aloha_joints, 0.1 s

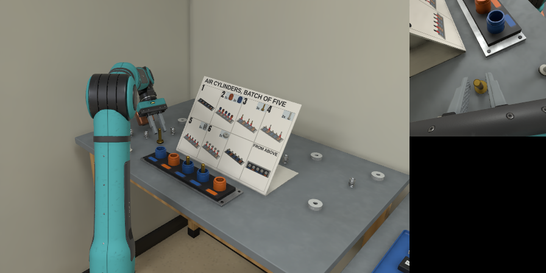R joints -69 18 89 -21 109 -32, 365 572 56, 11 -65 -76, -99 -17 0, 28. Base. Camera 12 -708 664, 35 83 -43, 92 -39 1
[-1.199, 0.314, 1.545, -0.365, 1.897, -0.551, 0.25, 0.000, 0.000, 0.000]

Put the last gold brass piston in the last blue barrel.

[-1.188, 0.284, 1.558, -0.321, 1.827, -0.553, 0.25, 0.000, 0.000, 0.000]
